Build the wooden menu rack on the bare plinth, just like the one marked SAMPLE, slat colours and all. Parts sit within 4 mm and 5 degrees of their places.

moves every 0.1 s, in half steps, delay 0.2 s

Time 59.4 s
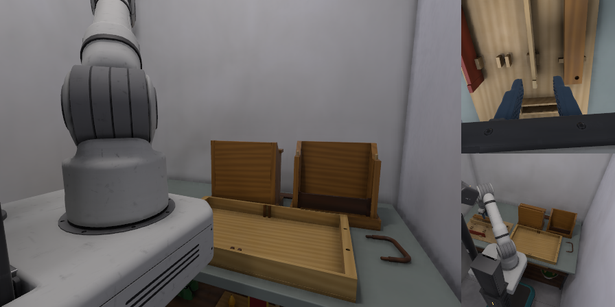C508 R395552474500600500538500592038e422435411

R485504505
R496502501
hold
hold
hold
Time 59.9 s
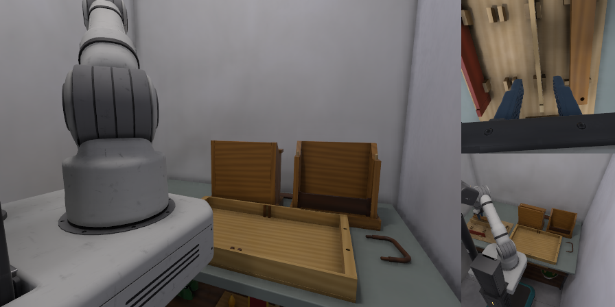C508 R387555476500600500539500592038e419437412

R500510500
R500524500
R500548500
R500564500
R500574500
R500572500
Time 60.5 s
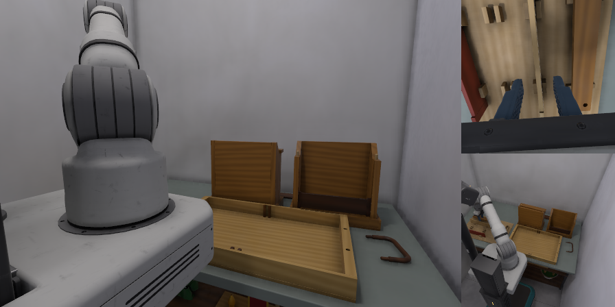C508 R387564476500600500539500592038e418442415

R499560499
R500544497
R501530499
R500522500
R500512500
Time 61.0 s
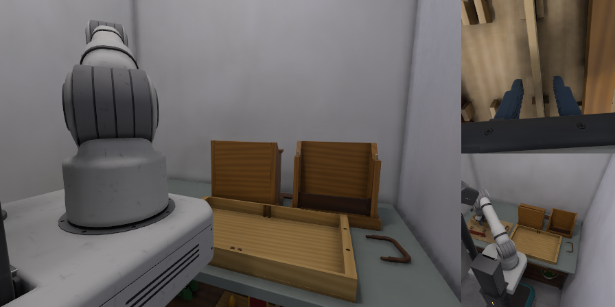C508 R387578476500600500539500592038e415451419

hold
hold
R500500500500500500462
hold
hold
R500498500
